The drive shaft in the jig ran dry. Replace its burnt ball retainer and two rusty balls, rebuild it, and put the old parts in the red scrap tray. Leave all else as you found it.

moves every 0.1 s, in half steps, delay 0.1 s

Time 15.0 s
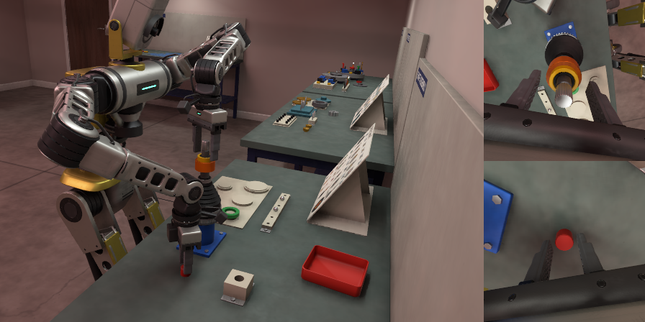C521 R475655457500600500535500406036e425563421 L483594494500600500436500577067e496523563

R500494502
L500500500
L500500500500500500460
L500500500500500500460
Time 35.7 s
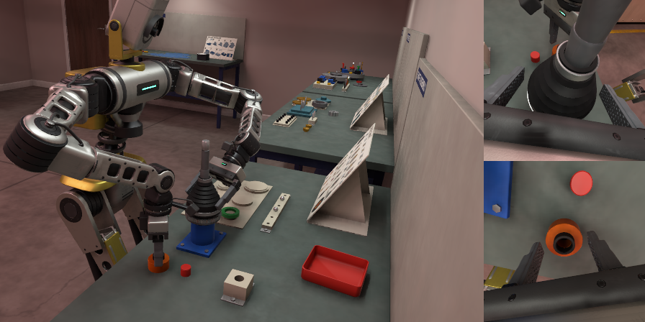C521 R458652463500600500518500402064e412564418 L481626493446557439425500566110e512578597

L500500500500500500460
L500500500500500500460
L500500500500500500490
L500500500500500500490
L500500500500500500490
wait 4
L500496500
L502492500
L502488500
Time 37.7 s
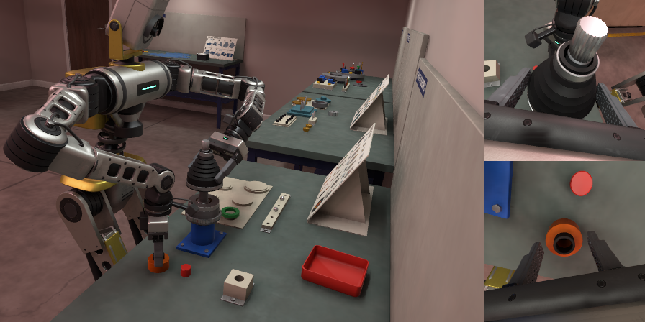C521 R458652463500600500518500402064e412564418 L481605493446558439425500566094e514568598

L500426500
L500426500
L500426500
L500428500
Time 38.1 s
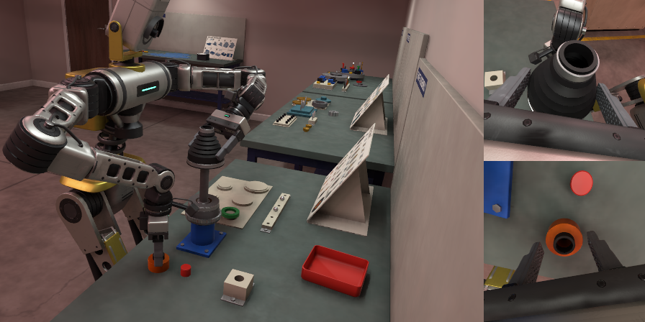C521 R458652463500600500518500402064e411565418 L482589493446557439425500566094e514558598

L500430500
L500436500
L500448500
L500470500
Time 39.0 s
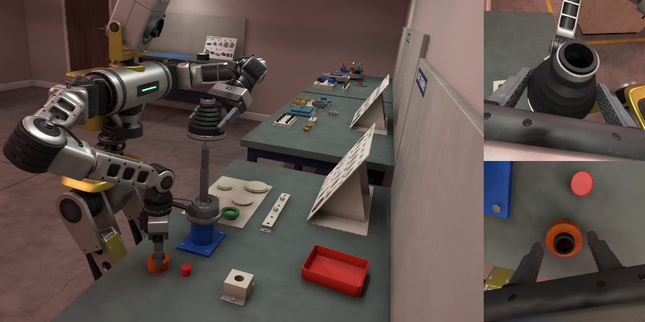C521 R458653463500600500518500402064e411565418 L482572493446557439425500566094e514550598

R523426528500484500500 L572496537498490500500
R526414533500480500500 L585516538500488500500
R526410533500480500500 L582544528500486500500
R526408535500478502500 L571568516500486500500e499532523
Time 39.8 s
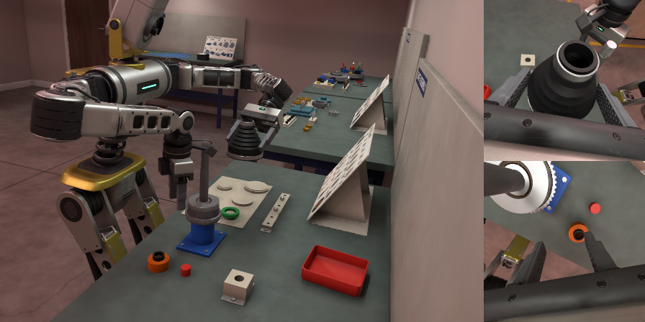C521 R468617476500600500545500411056e423550421 L509589501456557431416500554094e513560609

R531408538500476500500e541448526 L524600486500490500500
R532410540500474502500e542448529 L519602485500490500500
R532412542500472502500e542454531 L517602484500490498500
R532416540500468500500e541458536 L514604482500490500500
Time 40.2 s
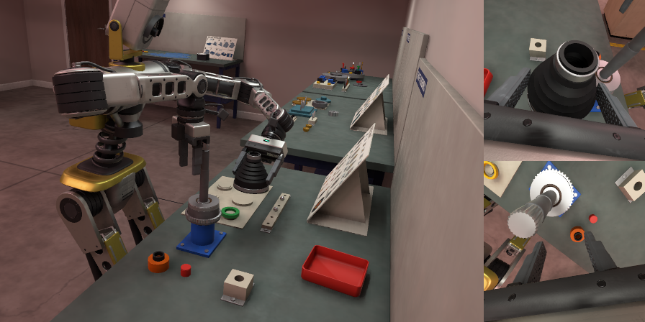C521 R475597484500600500561500421056e432540426 L515612498461557428412500547094e513572606

R529430538500466500500 L514602480500490500500
R526450533502466500500 L512602481502490500500
R520476524502468500500 L510598481502488500500
R511500514500472500500 L507592484500488498500
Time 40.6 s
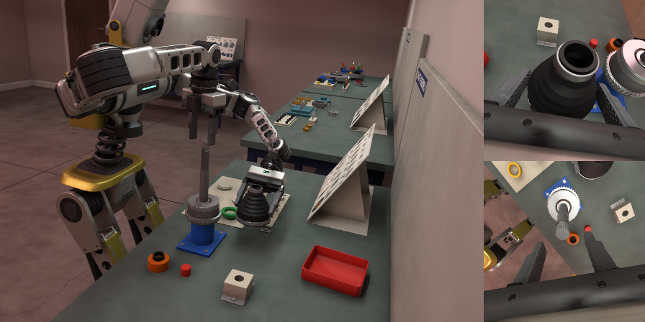C521 R481582493500600500579500438056e440533433 L518635494466557425409500541094e510584600

R506520507500482500500 L504574491500490498500
R502528502500492500500 L503556497500492500500
R500518500 L502534500
R500506500 L500518500500500500514
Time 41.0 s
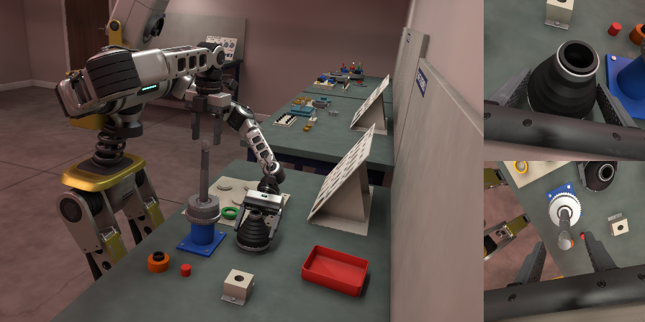C521 R483584495499600500587500451056e443534434 L519651492472557423406500534094e506594595

L500506500500500500510
hold
hold
hold
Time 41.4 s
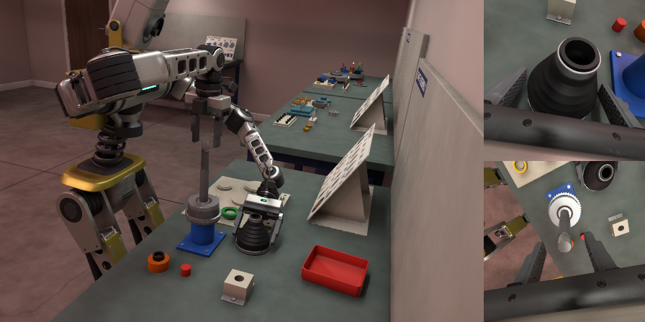C521 R483585495500600500587500451056e443535434 L519654492472557423406500534104e505595595

hold
hold
L509484521
L516468542500500500506
L516458554500504500500
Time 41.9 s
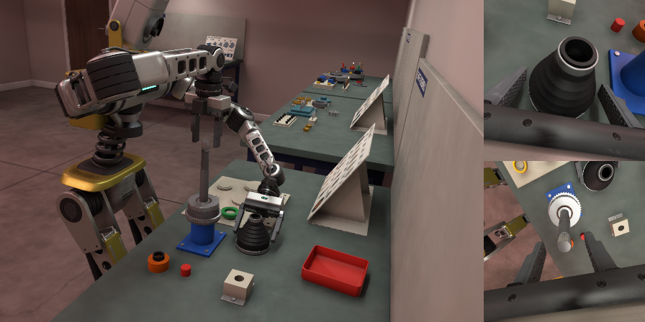C521 R483585494500600500587500450056e443535434 L520651495473557423406500533104e506594596

L510454553500508500500
L487440544500514500500e513458546
L461424534500520500500
L439416522500524500500
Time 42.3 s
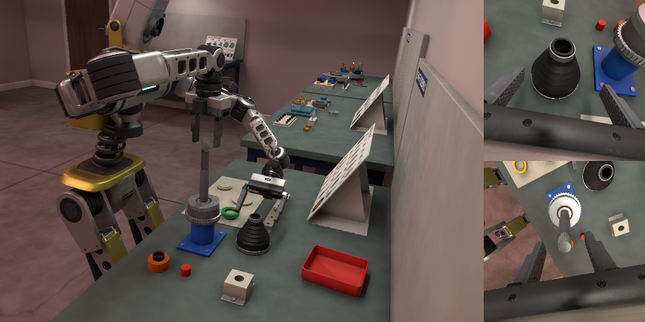C521 R483585495499600500587500450056e443535434 L519640505467557425409500540110e508587608

L428416510500524500500
L418422498500522500500
L414430491500522502500
L418452484500524502500
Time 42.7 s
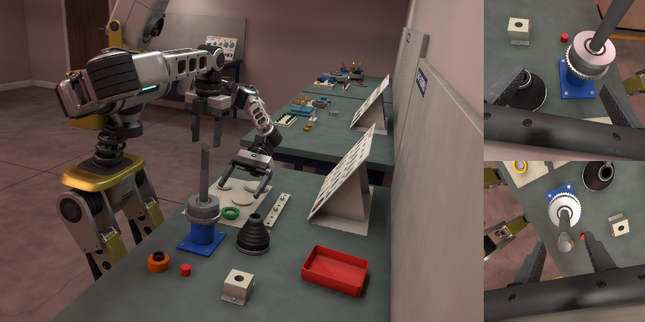C521 R483585495500600500587500450056e443535434 L503622507455557432417501555110e510577613

L427474476500522500500
L447496473500516500500
L468512475
L486514485
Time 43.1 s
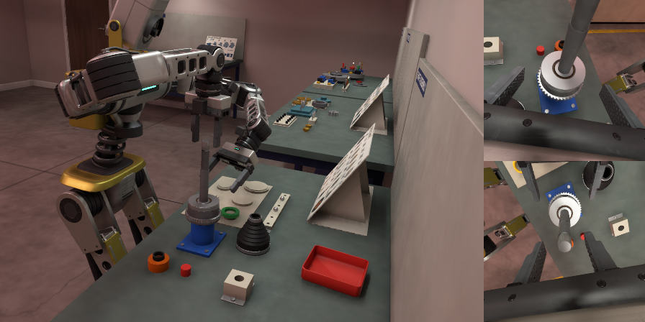C521 R483585495500600500587500450056e443535434 L489618502446558439425500566110e512575608

L495506495
hold
L500500500500502500500
hold
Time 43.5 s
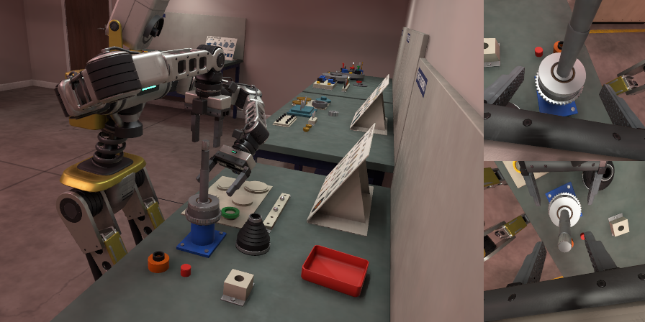C521 R483585495500600500587500450056e443535434 L488619501446558439425500566110e512576606

hold
R500516500 L491510488
R502530498 L482520475
R502534498 L477524472e501506469
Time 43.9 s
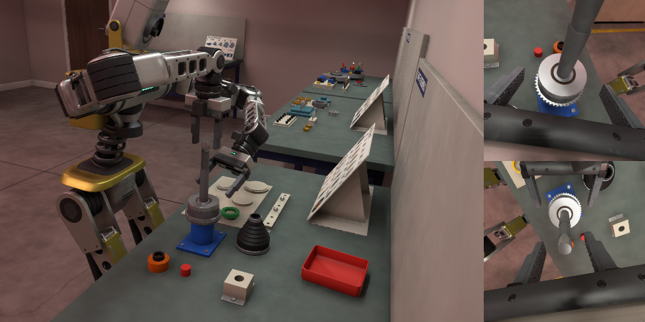C521 R483587495500600500587500450056e443535434 L487621499445558439426500567110e512577604

R500530500 L480522476
R498518500 L481518478
L483516479
R500500500 L491510488
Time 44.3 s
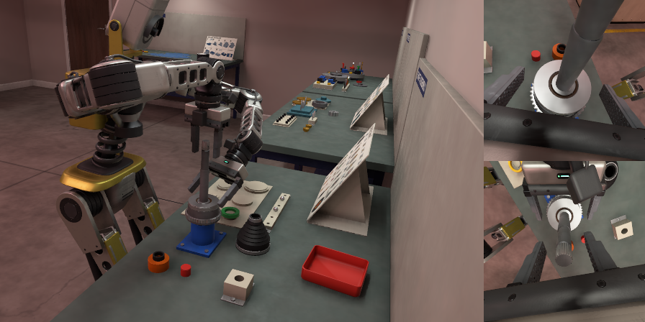C521 R483592494500600500587500450056e444538434 L482625494445558439426500567110e512578598

L497504497
hold
R500500500500500500460 L500500500500500500460
R500500500500500500460 L500500500500500500460
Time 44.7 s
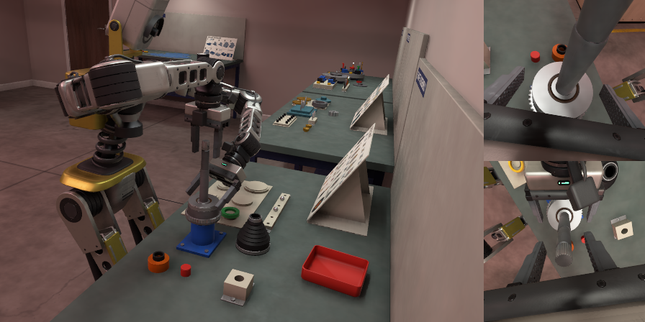C521 R483592494500600500587500450055e444538434 L482626493445558439426500567110e512579597

R500500500500500500460 L500500500500500500460
L500500500500500500490
L502500500500500500490
L502500500500500500490
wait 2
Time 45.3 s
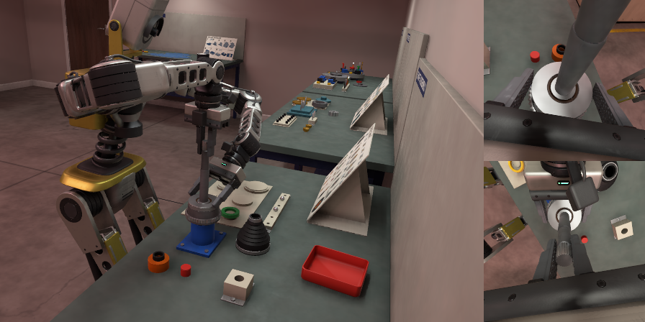C521 R483592494500600500587500450020e444538434 L481626493445558439426500567086e512579597

L502504500
L502508500
R500496500 L502510500
R500490500
R502488500
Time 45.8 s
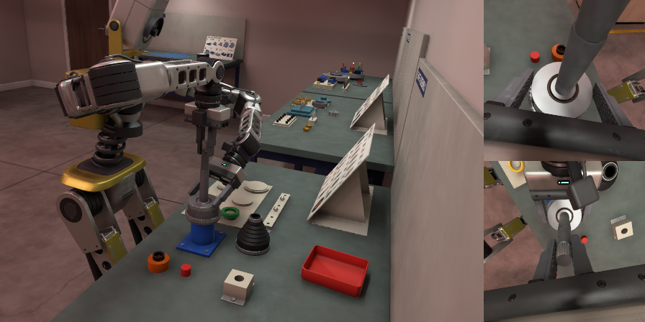C521 R483592494500600500587500450020e444538434 L481626493445557439426500567086e512579597

R502486500
R502484500
R500480500
R500480500
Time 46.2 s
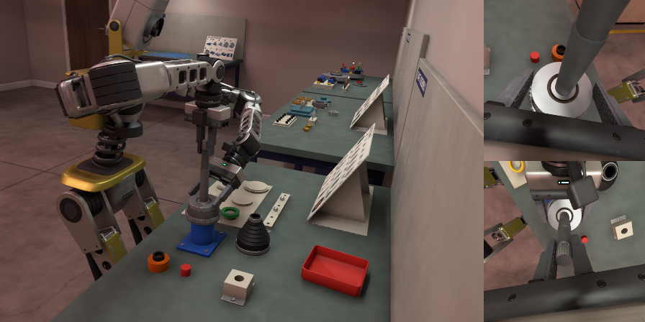C521 R483591494500600500587500450020e444538434 L481626493445557439426500567086e512580597

R502488500
R502472498
R500460500e493478504
R500460500e493476506 L502506500
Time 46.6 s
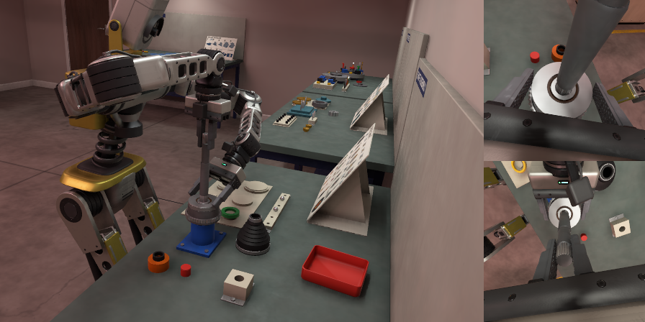C521 R483586494499600500587500450020e444536434 L481626493445557439426500567086e512580597

R502466500 L502502500
R502476500 L502500500
hold
L502500500500498500500
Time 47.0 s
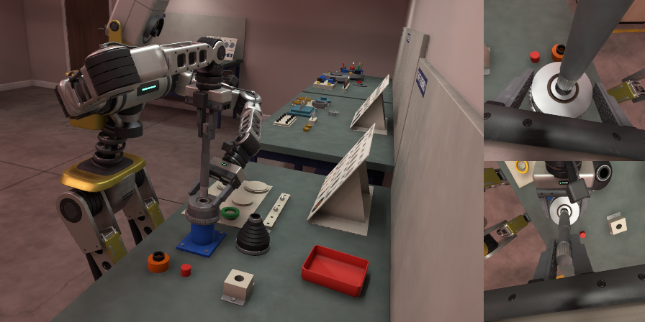C521 R483581494499600500587500450020e443533435 L481626493445557439426500567086e512579597

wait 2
R500492475
R502486448
R511486424 L502494500
R521492411 L502486500
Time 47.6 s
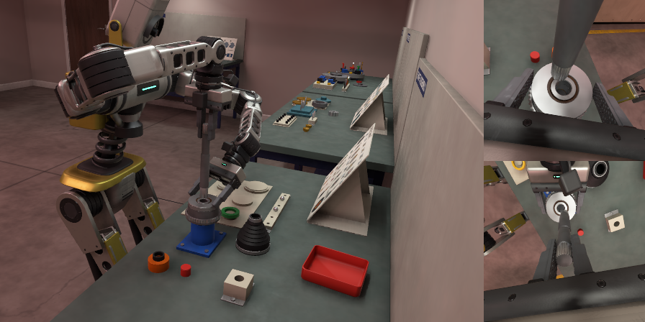C521 R483580489500600500587500450020e439534432 L481626493445557439426500567086e512579597

R528504409 L502482500
R535514412 L502478500
R542522416e485516487 L498488500
R548528421 L498488500
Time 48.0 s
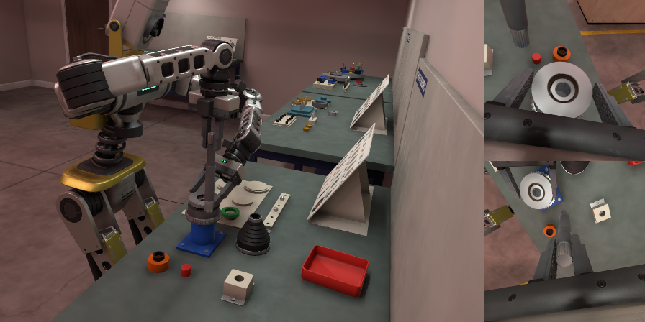C521 R489581470500600500587500450020e432539427 L482623493446557438425500566086e512578597

R551532427 L498482500
R552538433 L500480500
R553546437 L500486500
R550552441
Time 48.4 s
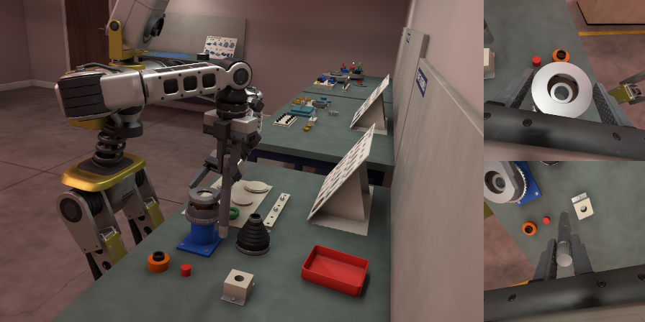C521 R500589453499600500587501450020e433543426 L482620492446557439425500566086e513576597

R541556456
R529556475
R514546491
R506532499
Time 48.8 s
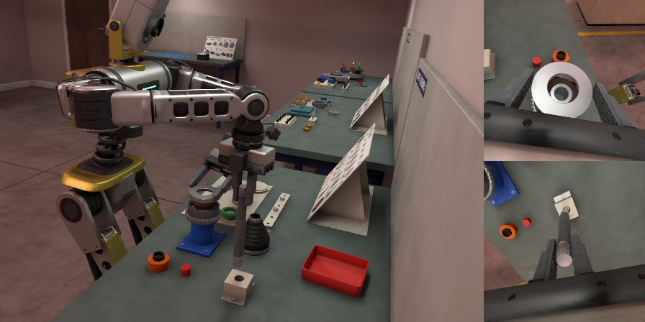C521 R508601442499600500587501450020e438549427 L482619492446557439425500566086e513575598

R500514502
hold
hold
hold
R500496502
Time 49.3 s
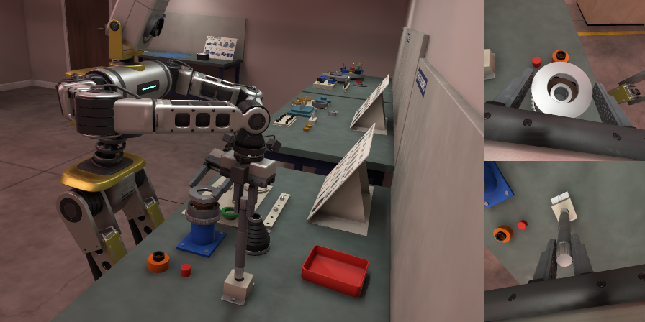C521 R509606442499600500587500450020e438551427 L482619493446557439425500566086e513576598

R501496504
hold
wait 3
R500498502
hold
